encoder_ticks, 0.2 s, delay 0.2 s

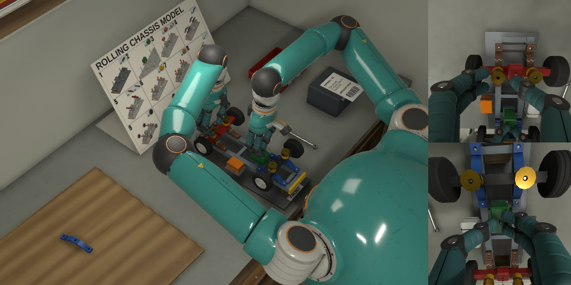R joints 119 53 -71 119 104 -91 -2, 390 -53 110, 1 0 -100, -8 100 0, 4, tips 0 -11 145, 12 10 146, -12 10 146. L joints 124 36 -76 77 -77 94 -19, 528 -13 131, 0 0 -100, 4 -100 0, 29, tips 0 24 145, 12 -23 147, -12 -23 146. Torso joints 403. Base. Camera -257 808 1315, 46 -49 -74, -73 -68 -1
3397,2654,1239,3397,3231,1013,2021,4,0,-11,145,12,10,146,-12,10,146,3460,2456,1179,2924,1167,3120,1836,29,0,24,145,12,-23,147,-12,-23,146,403,0,0,2048

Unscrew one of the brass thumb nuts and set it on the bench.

3375,2650,1223,3400,3212,1028,2019,16,0,-18,148,12,18,149,-12,12,147,3429,2449,1213,2924,1138,3139,1252,29,0,23,145,12,-23,147,-12,-22,146,407,0,0,2048
